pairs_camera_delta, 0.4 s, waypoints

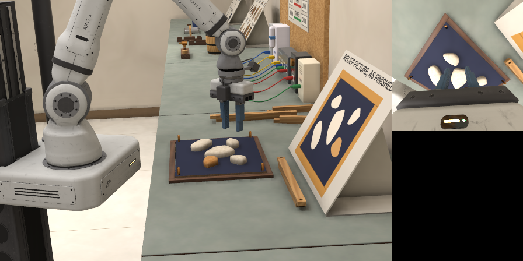R 97 -14 1572, 4 96 29, 74 16 -65, 36. Camera 533, -5 -95 -30

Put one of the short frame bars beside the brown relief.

position x=+84 y=-39 z=+111 rotation rx=+1.4 ry=+26.6 rz=+7.8
